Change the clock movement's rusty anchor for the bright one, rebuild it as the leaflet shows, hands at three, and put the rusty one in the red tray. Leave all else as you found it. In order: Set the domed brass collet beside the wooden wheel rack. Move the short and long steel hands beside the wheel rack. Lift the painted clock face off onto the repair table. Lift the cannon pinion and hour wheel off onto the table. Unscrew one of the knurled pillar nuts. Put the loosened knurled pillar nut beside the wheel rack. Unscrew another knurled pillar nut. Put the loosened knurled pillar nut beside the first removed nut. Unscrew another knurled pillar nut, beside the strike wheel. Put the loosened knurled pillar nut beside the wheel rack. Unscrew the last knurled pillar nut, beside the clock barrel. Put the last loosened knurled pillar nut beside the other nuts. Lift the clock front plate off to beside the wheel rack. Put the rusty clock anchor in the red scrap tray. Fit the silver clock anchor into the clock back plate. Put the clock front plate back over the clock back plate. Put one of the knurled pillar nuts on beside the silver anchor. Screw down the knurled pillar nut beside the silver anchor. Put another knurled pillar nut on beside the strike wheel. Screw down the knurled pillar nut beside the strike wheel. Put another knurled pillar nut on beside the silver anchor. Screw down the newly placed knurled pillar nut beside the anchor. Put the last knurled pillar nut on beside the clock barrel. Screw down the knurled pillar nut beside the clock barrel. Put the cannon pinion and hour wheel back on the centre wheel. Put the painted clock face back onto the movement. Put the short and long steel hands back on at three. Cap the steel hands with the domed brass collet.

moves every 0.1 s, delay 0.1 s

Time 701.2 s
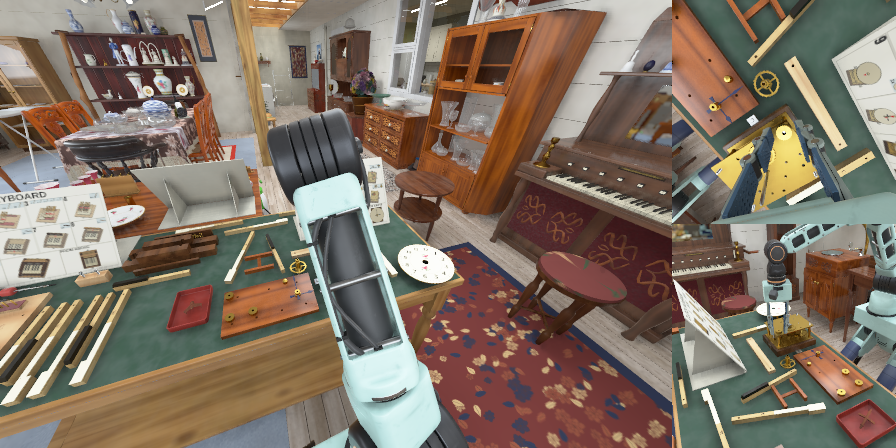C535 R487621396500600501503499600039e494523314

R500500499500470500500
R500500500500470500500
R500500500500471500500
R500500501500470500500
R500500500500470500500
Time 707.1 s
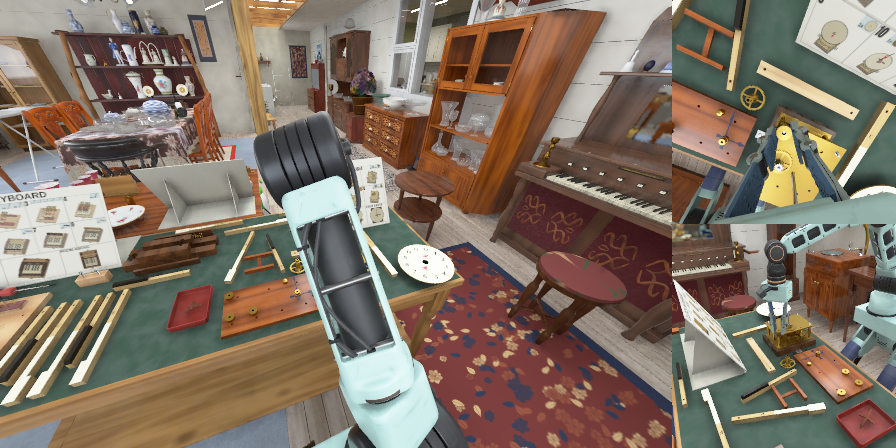C535 R486621396501600501553499584025e490524313

R500500500500539500500
R500500500500538500500
R500500500500539500500
R500500500500535500500
R500500500500520500500
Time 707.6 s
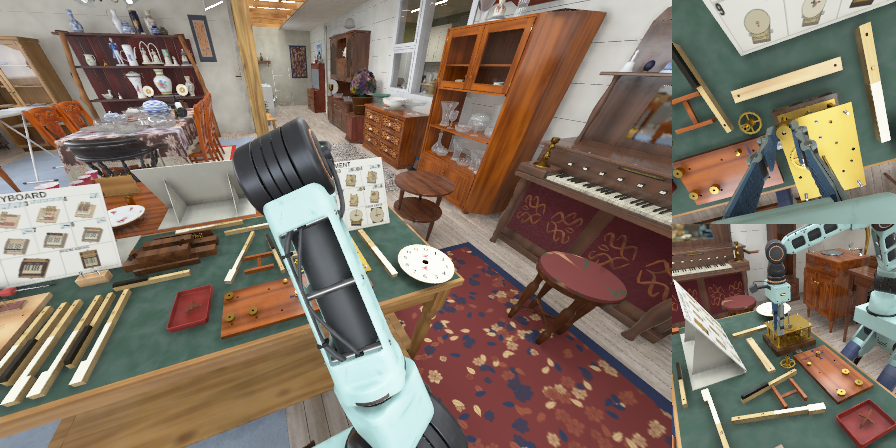C535 R486621397501600501597499526025e485526313

R500500500500507500500
hold
hold
R500500500500500500514
hold
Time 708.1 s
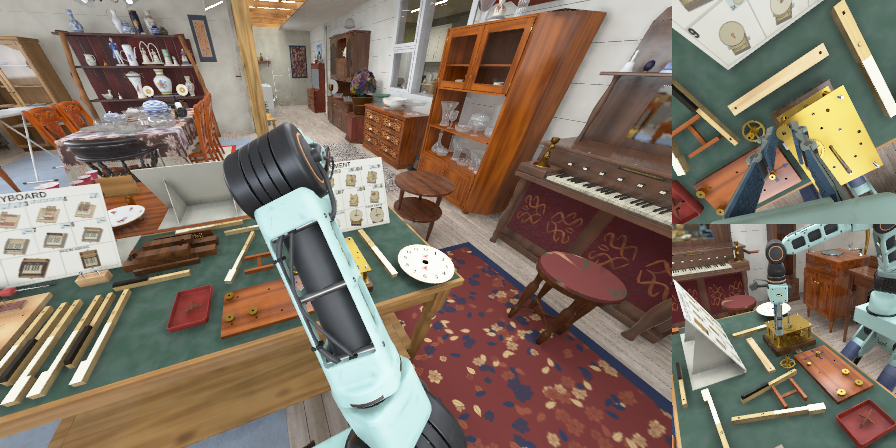C535 R486621397501600500600499500025e483527312

hold
hold
hold
hold
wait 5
R500500500500497500500
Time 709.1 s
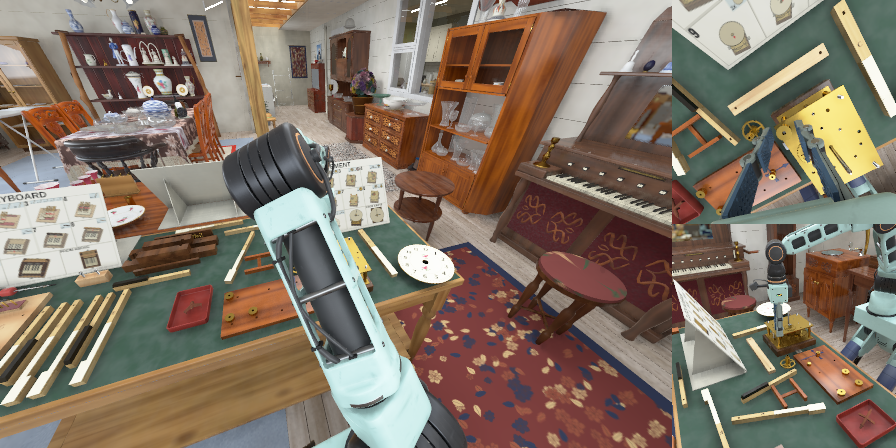C535 R486621397501600500600499500039e483527312

R500500500500486500500
R500500500500475500500
R500500500500470500500
R500500500500470500500
R501500500500470500500
